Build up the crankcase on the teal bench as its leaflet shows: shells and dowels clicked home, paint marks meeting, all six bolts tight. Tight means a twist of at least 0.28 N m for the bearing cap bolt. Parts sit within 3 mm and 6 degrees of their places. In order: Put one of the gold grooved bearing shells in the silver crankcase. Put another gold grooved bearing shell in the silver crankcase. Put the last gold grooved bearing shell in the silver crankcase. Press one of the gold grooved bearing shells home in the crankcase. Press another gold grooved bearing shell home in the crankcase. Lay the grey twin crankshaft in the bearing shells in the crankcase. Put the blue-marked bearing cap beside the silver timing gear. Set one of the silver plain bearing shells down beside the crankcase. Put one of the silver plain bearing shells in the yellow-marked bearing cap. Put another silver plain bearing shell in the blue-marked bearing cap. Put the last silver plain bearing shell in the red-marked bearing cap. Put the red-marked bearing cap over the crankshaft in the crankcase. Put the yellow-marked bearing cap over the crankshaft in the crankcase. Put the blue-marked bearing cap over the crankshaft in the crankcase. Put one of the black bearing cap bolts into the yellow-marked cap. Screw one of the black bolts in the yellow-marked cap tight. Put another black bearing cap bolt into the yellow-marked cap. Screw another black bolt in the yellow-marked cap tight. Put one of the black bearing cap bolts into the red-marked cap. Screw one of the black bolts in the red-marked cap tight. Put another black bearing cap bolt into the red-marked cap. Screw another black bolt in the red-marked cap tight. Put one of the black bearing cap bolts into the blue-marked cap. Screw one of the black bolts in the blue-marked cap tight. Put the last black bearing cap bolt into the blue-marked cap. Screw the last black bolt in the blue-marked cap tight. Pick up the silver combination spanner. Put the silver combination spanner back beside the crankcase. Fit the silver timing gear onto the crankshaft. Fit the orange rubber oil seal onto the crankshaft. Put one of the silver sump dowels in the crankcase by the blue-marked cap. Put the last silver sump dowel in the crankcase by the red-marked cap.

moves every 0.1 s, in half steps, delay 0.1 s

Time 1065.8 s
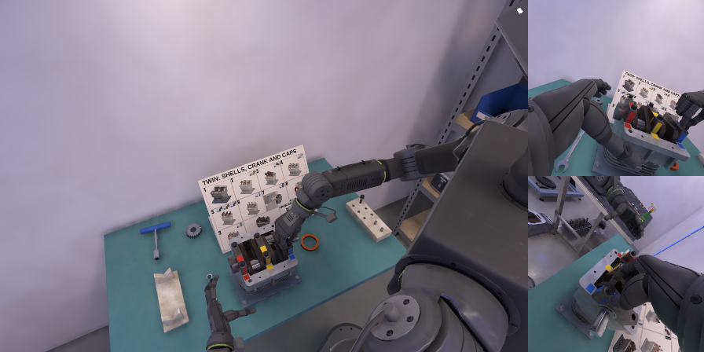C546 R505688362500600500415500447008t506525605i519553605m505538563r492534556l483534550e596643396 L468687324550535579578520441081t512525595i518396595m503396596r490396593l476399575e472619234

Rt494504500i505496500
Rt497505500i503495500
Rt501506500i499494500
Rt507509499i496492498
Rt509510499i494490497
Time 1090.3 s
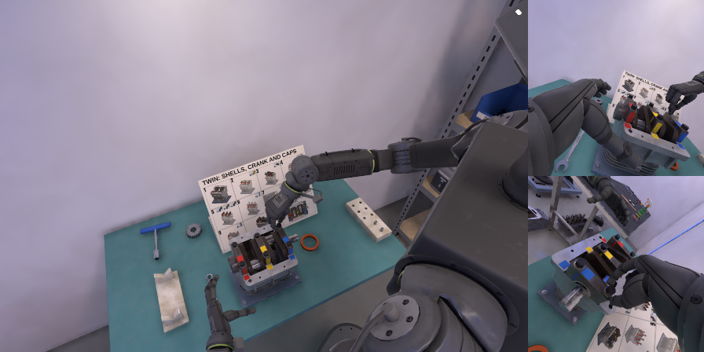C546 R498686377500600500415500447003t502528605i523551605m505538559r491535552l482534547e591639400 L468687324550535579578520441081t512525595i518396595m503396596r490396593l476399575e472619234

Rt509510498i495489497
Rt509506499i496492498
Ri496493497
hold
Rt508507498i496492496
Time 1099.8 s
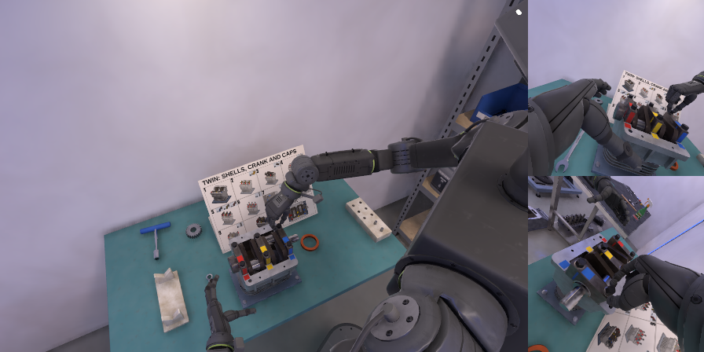C546 R499687377500600500415500447007t506526605i520553605m505538559r491535552l482534547e591639400 L468687324550535579578520441081t512525595i518396595m503396596r490396593l476399575e472619234

Rt500508499i500493499
Rt507510499i496491498
Rt509510498i495489496
Rt509505499i496492497
hold
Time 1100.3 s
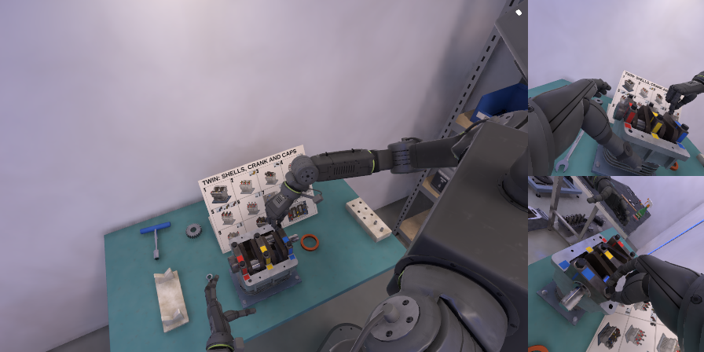C546 R498687377500600500415500447000t504534604i522548605m505538559r491535552l482534547e591639399 L468687324550535579578520441081t512525595i518396595m503396596r490396593l476399575e472619234

Ri496492497
Rt508507498i496492497
Rt508507497i496491496
Rt508508497i496491496
Rt508509497
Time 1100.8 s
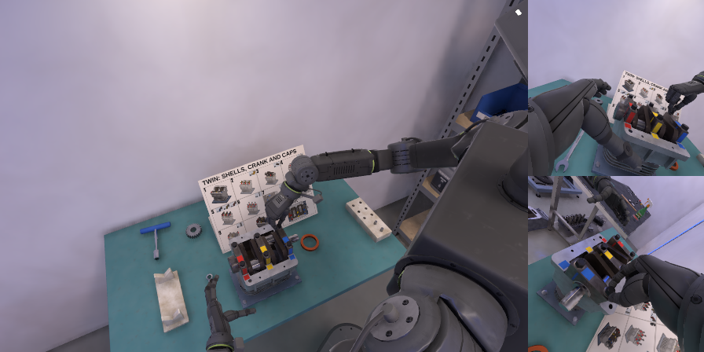C546 R498687377500600500415500447001t508530604i517550605m505538559r491535552l482534547e591639399 L468687324550535579578520441081t512525595i518396595m503396596r490396593l476399575e472619234

hold
Rt506511497i500490497
Rt503499500i499501500
Rt503496500i499504500
Rt501496499
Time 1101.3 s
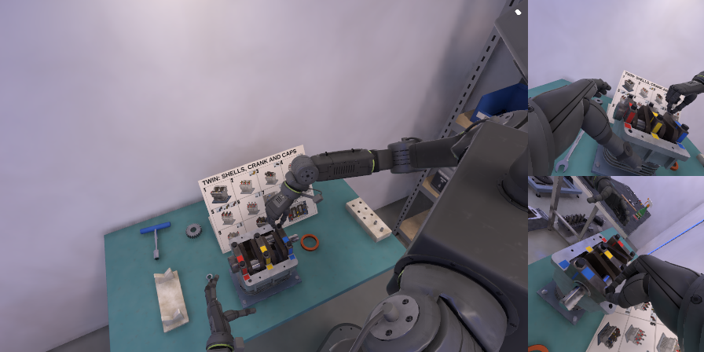C546 R498687377500600500415500447004t512528605i513552605m505538559r491535552l482534547e591639400 L468687324550535579578520441081t512525595i518396595m503396596r490396593l476399575e472619234

Rt497497499i503502499
Rt492500500i507500500
R502500500t489504500i510497500
Rt491505500i509495500
Rt497507499i503494499
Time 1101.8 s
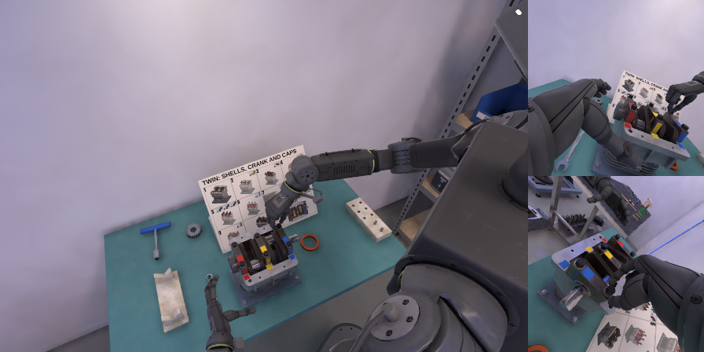C546 R498687377500600500415500447006t504527604i522552605m505538559r491535552l482534547e591639400 L468687324550535579578520441081t512525595i518396595m503396596r490396593l476399575e472619234

Rt504509499i497491498
Rt508511499i494490497
Rt509506500i495492498
hold
hold
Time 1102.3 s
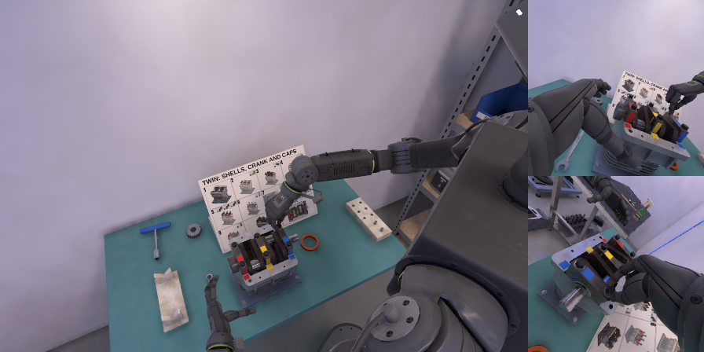C546 R498687377500600500415500447000t504533604i521548605m505538559r491535552l482534547e591639399 L468687324550535579578520441081t512525595i518396595m503396596r490396593l476399575e472619234

Rt508507498i496492497
Rt508507497i496491496
Rt508508497i496491496
Rt508509496
Ri498490496
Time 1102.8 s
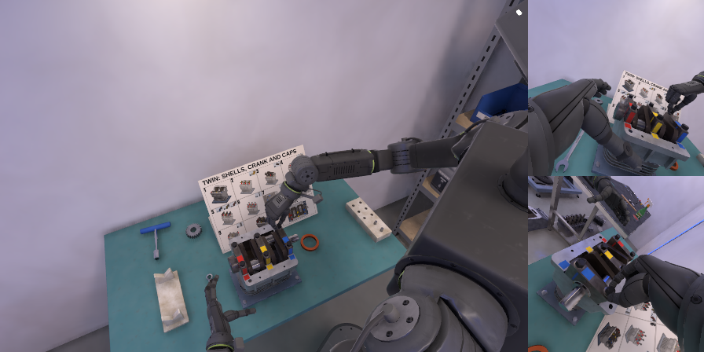C546 R498687377500600500415500447002t509529605i516550605m505538559r491535552l482534547e591639399 L468687324550535579578520441081t512525595i518396595m503396596r490396593l476399575e472619234

Rt507511496
Rt503500500i499500500
Rt502497500i500503500
Rt501496500i499505500
Rt499497500i501503500
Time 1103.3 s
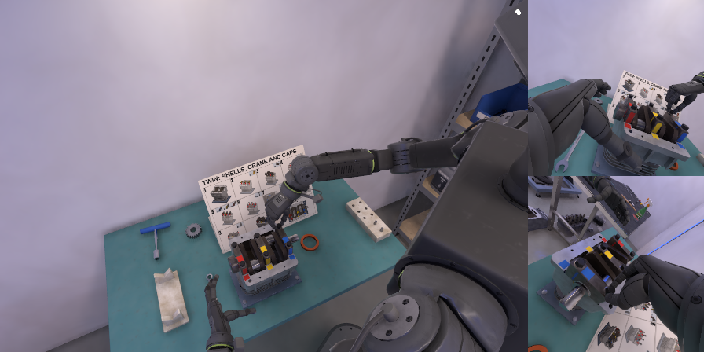C546 R498687377500600500415500447006t513526605i513552605m505538559r491535552l482534547e591639399 L468687324550535579578520441081t512525595i518396595m503396596r490396593l476399575e472619234

Rt494499500i505501500
Rt490503500i509497500
Rt490505500i510495500
Rt494507499i505494499
Rt501508499i499493498
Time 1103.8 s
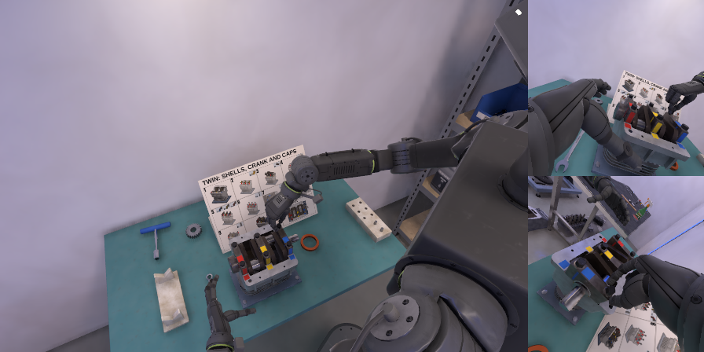C546 R498687377500600500415500447004t503528605i523551605m505538559r491535552l482534547e591639399 L468687324550535579578520441081t512525595i518396595m503396596r490396593l476399575e472619234

Rt507510498i496490497
Rt508510499i495490497
Rt508505500i496492498
Rt508505499
Rt509506498i496492497
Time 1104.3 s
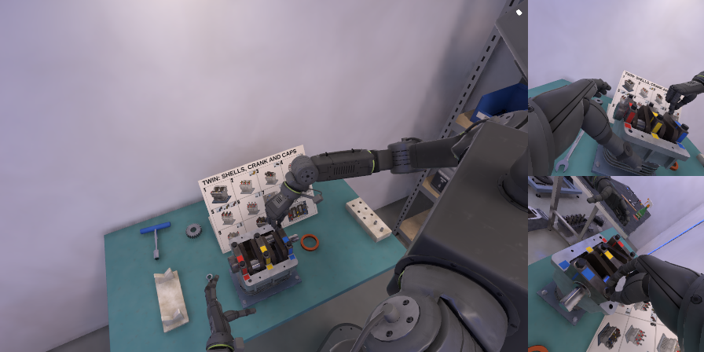C546 R498687377500600500415500447000t505533605i521548605m505538559r491535552l482534547e591639399 L468687324550535579578520441081t512525595i518396595m503396596r490396593l476399575e472619234

Ri496492496
Rt509507497i496491496
Rt508509497i497491496
Rt508510496i498491496
hold
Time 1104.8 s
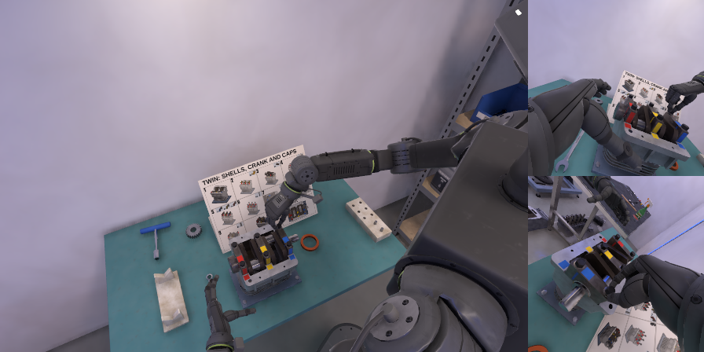C546 R498687377500600500415500447002t510529605i516550605m505538559r491535552l482534547e591639399 L468687324550535579578520441081t512525595i518396595m503396596r490396593l476399575e472619234

hold
Rt503498500i498502500
Rt502495500i498504500
Ri499504500
Rt496498500i503502500
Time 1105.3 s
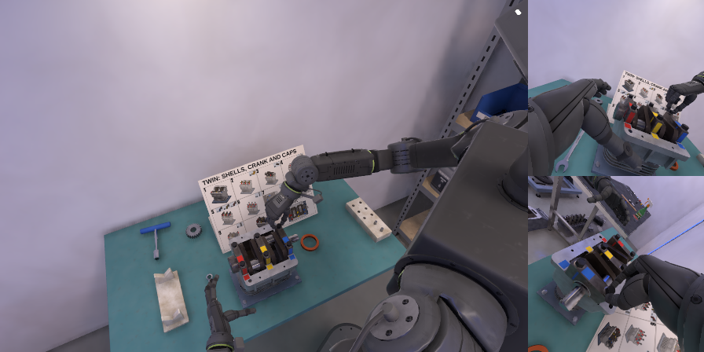C546 R498687377500600500415500447007t513526604i513553605m505538559r491535552l482534547e591639399 L468687324550535579578520441081t512525595i518396595m503396596r490396593l476399575e472619234

Rt491501500i508499500
Rt489505500i510496500
Rt492506500i507495500
Rt499507500i502493499
Rt505509499i497491498
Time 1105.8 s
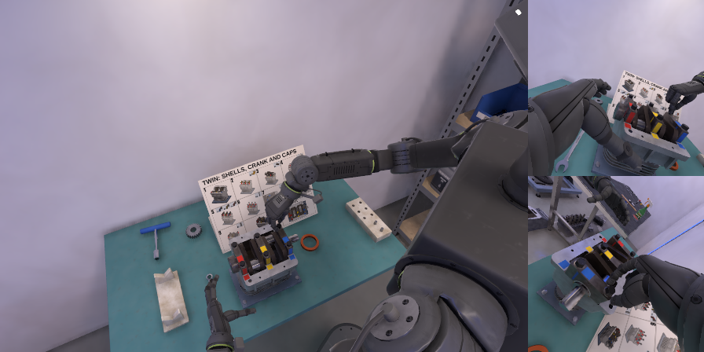C546 R498687377500600500415500447003t502528605i523551605m505538559r491535552l482534547e591639399 L468687324550535579578520441081t512525595i518396595m503396596r490396593l476399575e472619234

Rt509510498i495489497
Rt509506499i495492497
hold
hold
Rt508506498i497492497
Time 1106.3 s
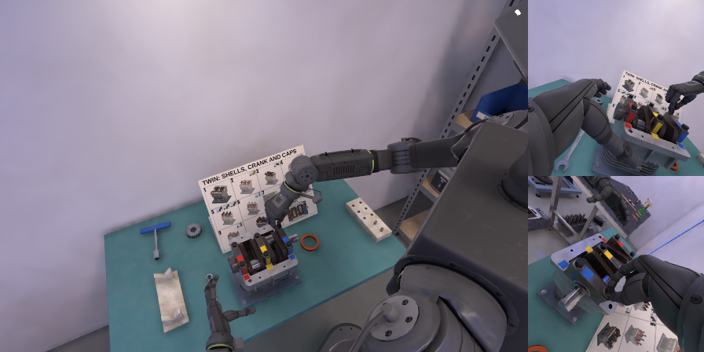C546 R498687377500600500415500447000t506533604i520549605m505538559r491535552l482534547e591639399 L468687324550535579578520441081t512525595i518396595m503396596r490396593l476399575e472619234

Rt509507498i497492497
Rt509507497i496492496
Ri497491496
Rt509508497
Ri500491497
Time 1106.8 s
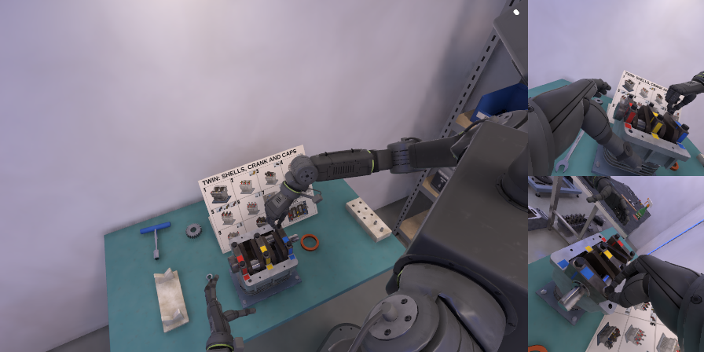C546 R498687378500600500415500447000t508532604i515549605m505538559r491535552l482534547e591639399 L468687324550535579578520441081t512525595i518396595m503396596r490396593l476399575e472619233

Rt505497500i499502500
Rt505494500i499505500
Rt504494500i499505500
Rt500497500i502503500
Rt493500500i506500500
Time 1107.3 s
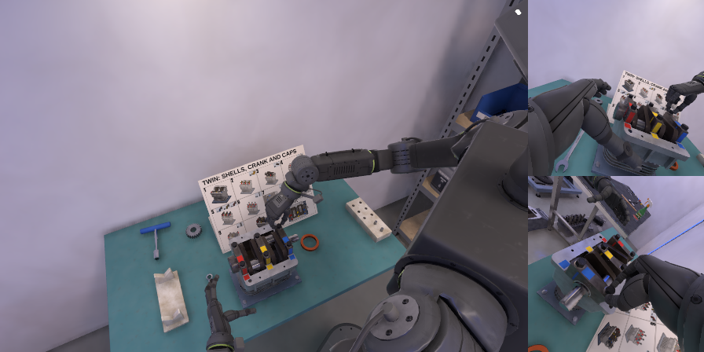C546 R499687377500600500415500447008t513525604i513554605m505538559r491535552l482534547e591639399 L469687324550535579578520441081t512525595i518396595m503396596r490396593l476399575e472619233

Rt490503500i510497500
Rt490505500i509495500
Rt496507500i504494500
Rt503509500i498492499
Rt508510499i495490497
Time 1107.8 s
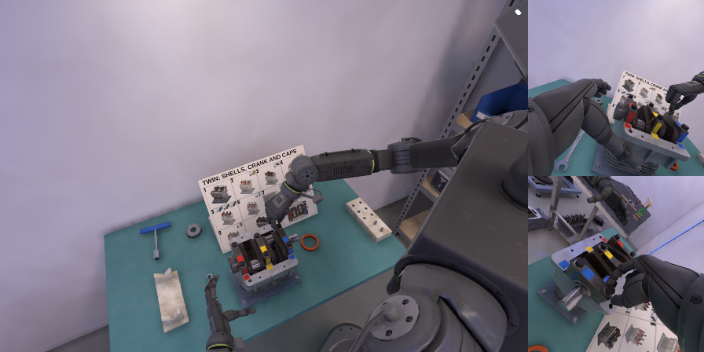C546 R498687377500600500415500447000t502530604i524549605m505538559r491535552l482534547e591639399 L468687324550535579578520441081t512525595i518396595m503396596r490396593l476399575e472619234

Rt509507499
hold
Rt508506498i496493497
Rt508506498
Rt509507498i496492497
Rt509508497i496492496
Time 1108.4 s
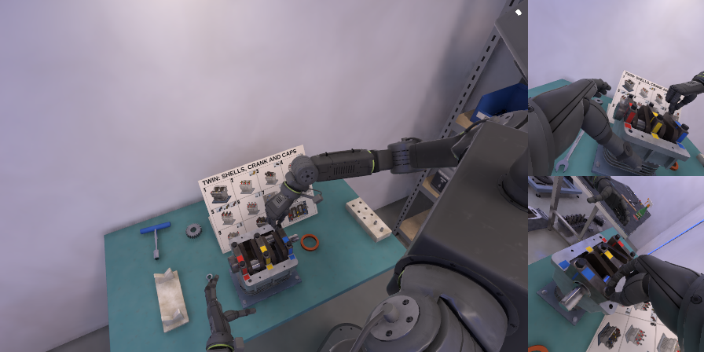C546 R498687377500600500415500447000t506531604i519548605m505538559r491535552l482534547e591639399 L468687324550535579578520441081t512525595i518396595m503396596r490396593l476399575e472619234

Rt509509497
Rt509510497
Ri499490497
Rt504500500i498500500
Rt504498500i499502500
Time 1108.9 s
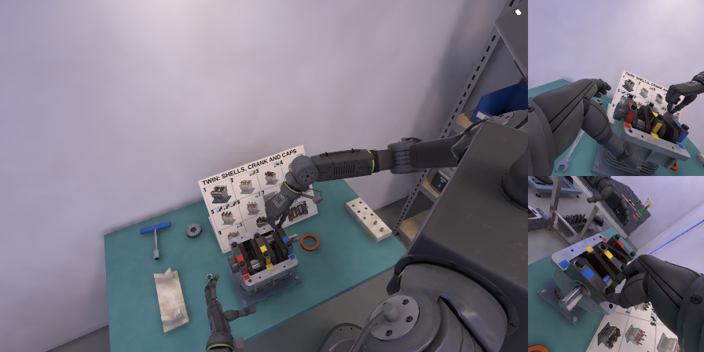C546 R498687377500600500415500447002t510529605i514550605m505538559r491535552l482534547e591639399 L468687324550535579578520441081t512525595i518396595m503396596r490396593l476399575e472619234

Rt503496500i499504500
Rt500497499i500503499
Rt495499500i505502500
Rt490502500i509499500
R504500500t489505500i510496500
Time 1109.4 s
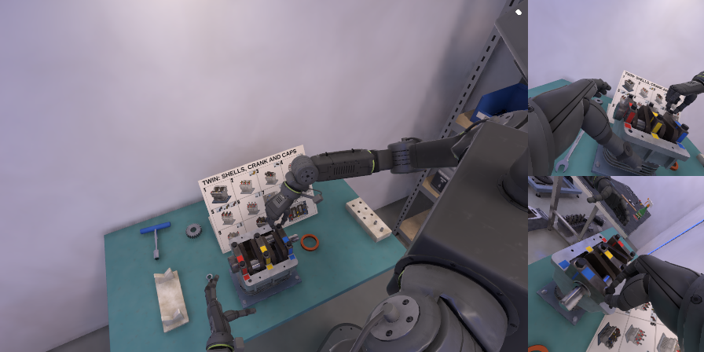C546 R498687377500600500415500447008t512525605i514554605m505538559r491535552l482534547e591639399 L468687324550535579578520441081t512525595i518396595m503396596r490396593l476399575e472619234

Rt493506500i506494500
Rt500507499i500493499
Rt506510499i496491498
Rt509510498i495489497
Rt509505499i496492498
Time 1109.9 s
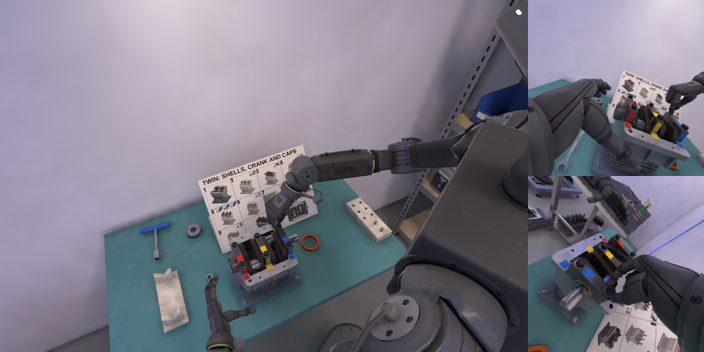C546 R499687377500600500415500447000t503532605i523548605m505538559r491535552l482534547e591639399 L468687324550535579578520441081t512525595i518396595m503396596r490396593l476399575e472619234

hold
Ri496492497
Rt508507498i496492496
Rt508508497
Rt508509497i496491496
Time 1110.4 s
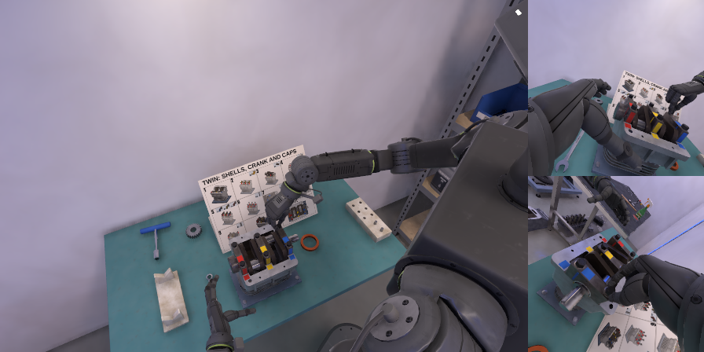C546 R498687377500600500415500447000t507531605i519549606m505538559r491535552l482534547e591639399 L468687324550535579578520441081t512525595i518396595m503396596r490396593l476399575e472619234

Rt508509496
Rt507510496
Rt506511496
Rt502499500i499501500
Rt502496500i499504500
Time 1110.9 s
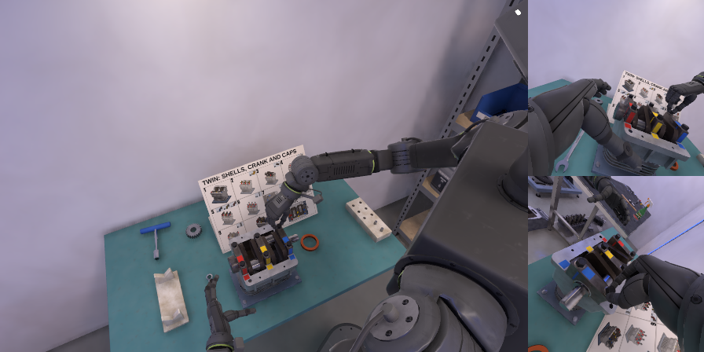C546 R498687377500600500415500447002t512529604i513550605m505538559r491535552l482534547e591639399 L468687324550535579578520441081t512525595i518396595m503396596r490396593l476399575e472619234

Rt501496500i499504500
Rt497497500i503503500
Rt492500500i508500500
Rt489504500i510496500
Rt490506500i508495500
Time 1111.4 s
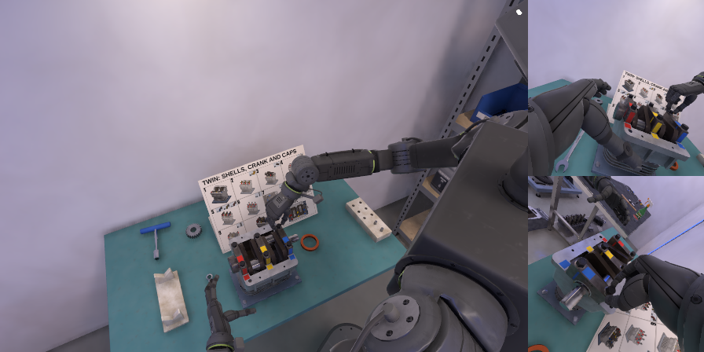C546 R499687377500600500415500447009t512525605i515555605m505538559r491535552l482534547e591639399 L468687324550535579578520441081t512525595i518396595m503396596r490396593l476399575e472619234

Rt497507500i503494499
Rt504509499i497492498
Rt509511498i495489497
Rt509506499i495492498
hold
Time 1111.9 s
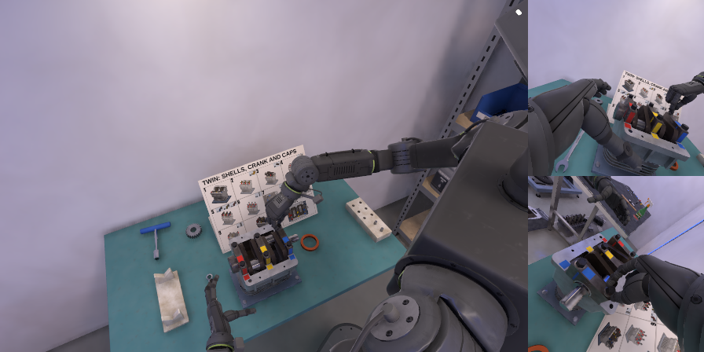C546 R499687377500600500415500447000t504533604i522548605m505538559r491535552l482534547e591639399 L468687324550535579578520441081t512525595i518396595m503396596r490396593l476399575e472619234

Rt508505499
Rt508507498i497492496
Rt508507497i496492496
Rt508508497i496491496
Rt508509496
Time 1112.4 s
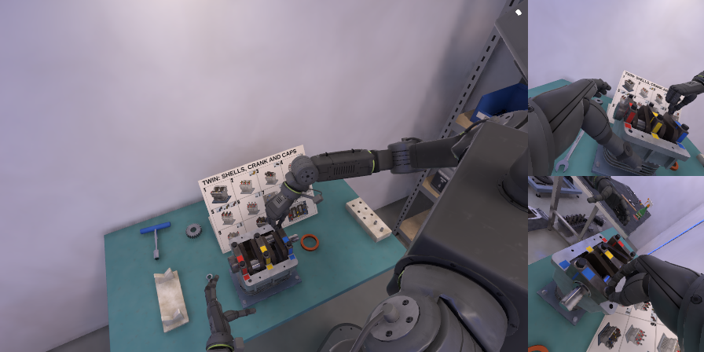C546 R498687377500600500415500447000t507531605i518550605m505538559r491535552l482534547e591639399 L468687324550535579578520441081t512525595i518396595m503396596r490396593l476399575e472619234

Ri498490496
Rt506511497
Rt503500500i499500500
Rt502497500i500503500
Rt502496500i500504500
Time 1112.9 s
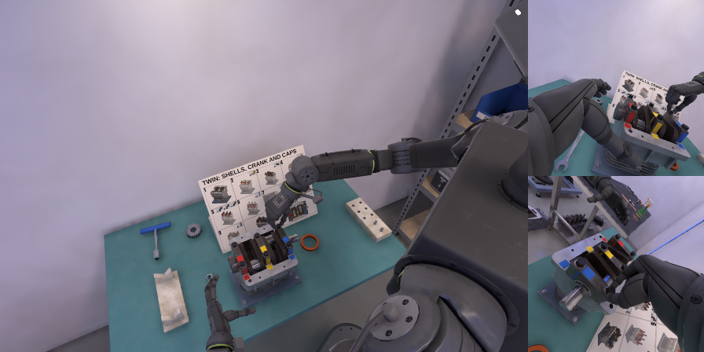C546 R499687377500600500415500447003t512529605i513550605m505538559r491535552l482534547e591639399 L468687324550535579578520441081t512525595i518396595m503396596r490396593l476399575e472619234

Rt499497500i501503500
Rt494499500i505501500
R502500500t490503500i509498500
Rt489505500i509495500
Rt494506499i505494499
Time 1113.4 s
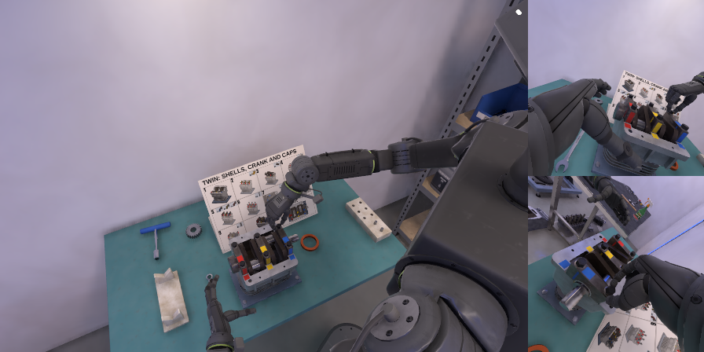C546 R499687377500600500415500447008t508525605i518554605m505538559r491535552l482534547e591639399 L468687324550535579578520441081t512525595i518396595m503396596r490396593l476399575e472619234

Rt501508499i499492498
Rt507510498i496490497
Rt509510498i495490497
Rt508505500i496492498
Rt508505499
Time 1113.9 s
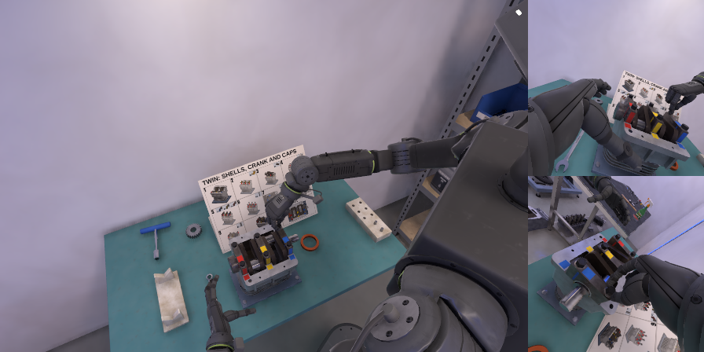C546 R498687377500600500415500447000t504533604i522548605m505538559r491535552l482534547e591639399 L468687324550535579578520441081t512525595i518396595m503396596r490396593l476399575e472619234

Rt508506499i496492497
Rt508507498i496492496
Rt509507497
Rt509509497i497491496
hold
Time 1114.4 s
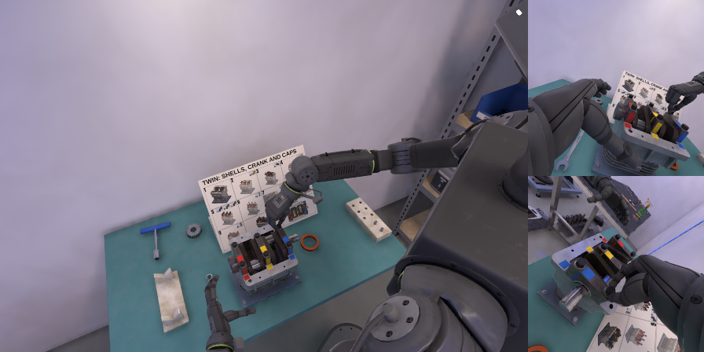C546 R498687377500600500415500447000t507531605i518550605m505538559r491535552l482534547e591639399 L468687324550535579578520441081t512525595i518396595m503396596r490396593l476399575e472619234

Rt507510496
hold
Rt503498500i499501500
Rt502495500i498504500
Rt501496500
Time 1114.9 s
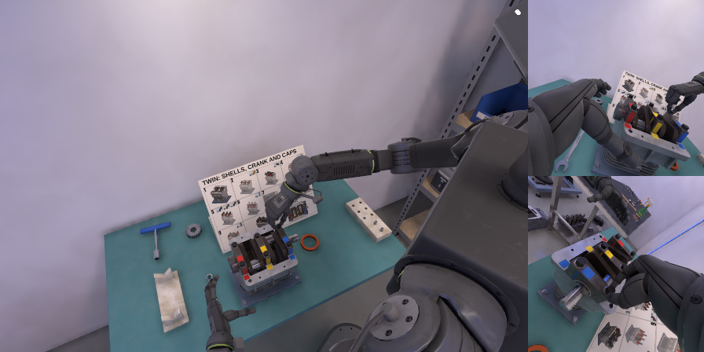C546 R498687377500600500415500447003t512528604i514551605m505538559r491535552l482534547e591639399 L468687324550535579578520441081t512525595i518396595m503396596r490396593l476399575e472619234

Rt496498500i503502500
Rt491501500i508499500
Rt489504500i510496500
Rt492506500i507495500
Rt499507500i502494499
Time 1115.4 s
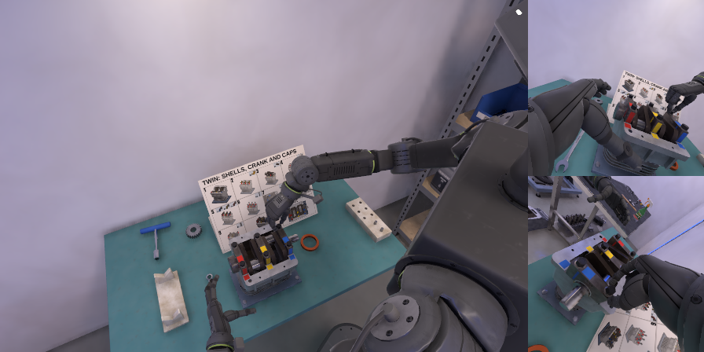C546 R499687377500600500415500447006t505526605i521553605m505538559r491535552l482534547e591639399 L468687324550535579578520441081t512525595i518396595m503396596r490396593l476399575e472619234

Rt506510499i497491498
Rt509511498i495489497
Rt509506499i496492497
Ri496492497
hold
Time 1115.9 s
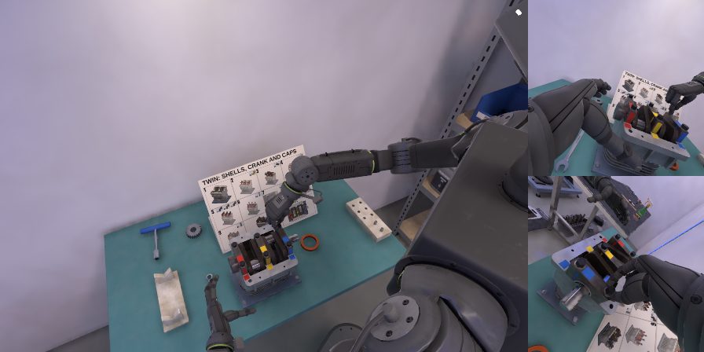C546 R498687377500600500415500447000t505533605i522548605m505538559r491535552l482534547e591639399 L468687324550535579578520441081t512525595i518396595m503396596r490396593l476399575e472619234

Rt508507498i495492497
Rt508508497
Rt508508497i496491496
Rt508509496
Rt507510496i498490496
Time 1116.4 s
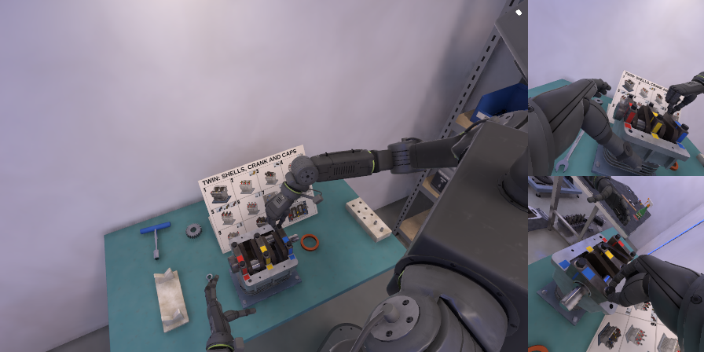C546 R498687377500600500415500447001t509530605i516550606m505538559r491535552l482534547e591639399 L468687324550535579578520441081t512525595i518396595m503396596r490396593l476399575e472619234

Rt506511496
Rt503500500i499500500
Rt502497500i500504500
Rt501496500i500504500
Rt498497499i502503499
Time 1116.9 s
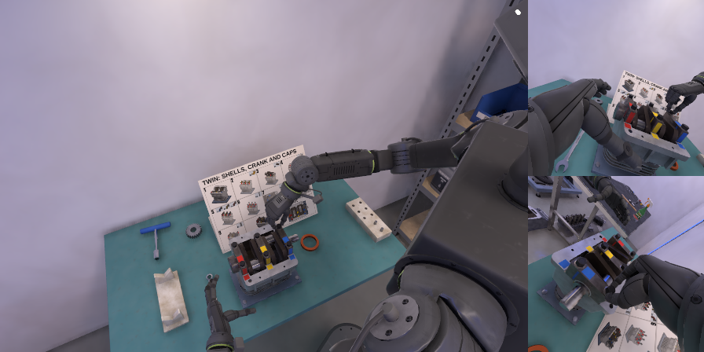C546 R499687377500600500415500447005t513527605i513552605m505538559r491535552l482534547e591639399 L468687324550535579578520441081t512525595i518396595m503396596r490396593l476399575e472619234

Rt492499500i506500500
Rt489503500i509497500
Rt490505500i509495500
Rt496507499i504494499
Rt503509499i499492498
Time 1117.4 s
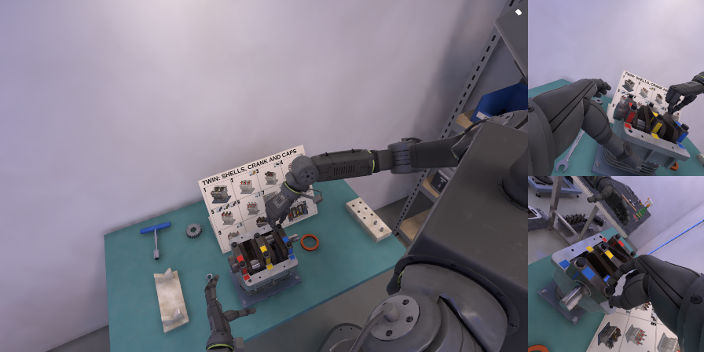C546 R499687377500600500415500447005t503527605i522552605m505538559r491535552l482534547e591639399 L468687324550535579578520441081t512525595i518396595m503396596r490396593l476399575e472619234

Rt508510499i495490498
Rt509507500
hold
Rt508506499i496493497
Rt508506498i496492496
